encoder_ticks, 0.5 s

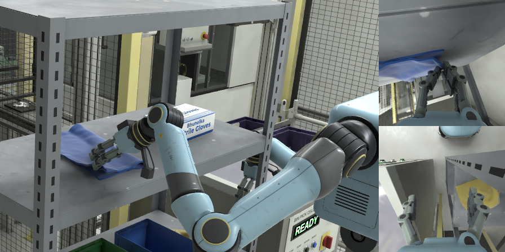R joints 27 0 81 0 -108 0, 515 -241 1100, 0 0 -100, 0 100 0, 104. L joints 22 57 118 38 -85 14, 537 477 1413, 74 21 -64, -4 96 28, 2. Torso joints 747. Camera -531 1491 2004, 58 -75 -31, -77 -64 10
2359,2048,2967,2048,817,2048,104,2301,2692,3386,2477,1080,2209,2,747

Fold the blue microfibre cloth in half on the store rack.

2359,2048,2968,2048,817,2048,104,2283,2707,3387,2484,1099,2220,0,747
